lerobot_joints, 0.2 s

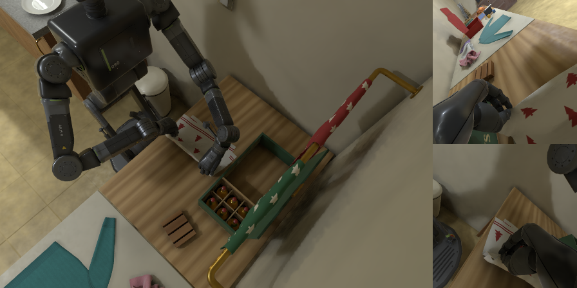R joints 42 36 -81 116 56 -52 -17, 263 -5 839, 0 1 -100, 0 100 1, 0, tips 13 49 121, 19 56 126, 3 56 125, -13 52 122, -28 53 110. L joints 46 5 -42 56 64 -74 -64, 509 -6 838, 0 0 -100, -1 100 0, 0, tips 16 -47 121, 24 -58 126, 4 -55 124, -12 -51 122, -28 -54 109. Torso joints 381. Base. Camera 778 -359 2052, -23 35 -91, 74 67 7
{"right_j1.pos": 41.6, "right_j2.pos": 36.3, "right_j3.pos": -80.9, "right_j4.pos": 116.1, "right_j5.pos": 56.2, "right_j6.pos": -51.9, "right_j7.pos": -16.6, "right_grip.pos": 0, "right_thumb_x.pos": 12.7, "right_thumb_y.pos": 49.2, "right_thumb_z.pos": 120.9, "right_index_x.pos": 19.2, "right_index_y.pos": 56.0, "right_index_z.pos": 125.6, "right_middle_x.pos": 2.9, "right_middle_y.pos": 55.7, "right_middle_z.pos": 124.7, "right_ring_x.pos": -13.0, "right_ring_y.pos": 51.6, "right_ring_z.pos": 121.9, "right_little_x.pos": -28.0, "right_little_y.pos": 53.0, "right_little_z.pos": 109.6, "left_j1.pos": 45.7, "left_j2.pos": 5.3, "left_j3.pos": -41.5, "left_j4.pos": 56.3, "left_j5.pos": 64.2, "left_j6.pos": -73.6, "left_j7.pos": -64.0, "left_grip.pos": 0, "left_thumb_x.pos": 16.4, "left_thumb_y.pos": -47.0, "left_thumb_z.pos": 121.2, "left_index_x.pos": 23.6, "left_index_y.pos": -58.1, "left_index_z.pos": 125.7, "left_middle_x.pos": 3.6, "left_middle_y.pos": -55.2, "left_middle_z.pos": 124.0, "left_ring_x.pos": -12.4, "left_ring_y.pos": -51.2, "left_ring_z.pos": 121.9, "left_little_x.pos": -27.9, "left_little_y.pos": -53.6, "left_little_z.pos": 109.4, "t1.pos": 380.8, "forward.pos": 0.0, "left.pos": 0.0, "turn_left.pos": 0.0}

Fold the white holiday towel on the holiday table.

{"right_j1.pos": 39.8, "right_j2.pos": 38.9, "right_j3.pos": -81.8, "right_j4.pos": 113.7, "right_j5.pos": 57.5, "right_j6.pos": -47.9, "right_j7.pos": -21.2, "right_grip.pos": 0, "right_thumb_x.pos": 18.9, "right_thumb_y.pos": 72.9, "right_thumb_z.pos": 107.5, "right_index_x.pos": 19.5, "right_index_y.pos": 36.6, "right_index_z.pos": 117.1, "right_middle_x.pos": 4.4, "right_middle_y.pos": 48.0, "right_middle_z.pos": 121.2, "right_ring_x.pos": -12.9, "right_ring_y.pos": 51.0, "right_ring_z.pos": 121.7, "right_little_x.pos": -27.9, "right_little_y.pos": 53.0, "right_little_z.pos": 109.7, "left_j1.pos": 45.7, "left_j2.pos": 1.9, "left_j3.pos": -42.2, "left_j4.pos": 50.4, "left_j5.pos": 63.3, "left_j6.pos": -69.9, "left_j7.pos": -66.6, "left_grip.pos": 0, "left_thumb_x.pos": 19.5, "left_thumb_y.pos": -70.4, "left_thumb_z.pos": 107.4, "left_index_x.pos": 20.0, "left_index_y.pos": -38.5, "left_index_z.pos": 117.2, "left_middle_x.pos": 4.2, "left_middle_y.pos": -48.4, "left_middle_z.pos": 120.9, "left_ring_x.pos": -12.4, "left_ring_y.pos": -51.1, "left_ring_z.pos": 121.9, "left_little_x.pos": -27.7, "left_little_y.pos": -54.4, "left_little_z.pos": 109.4, "t1.pos": 380.8, "forward.pos": 0.1, "left.pos": -0.2, "turn_left.pos": 0.0}
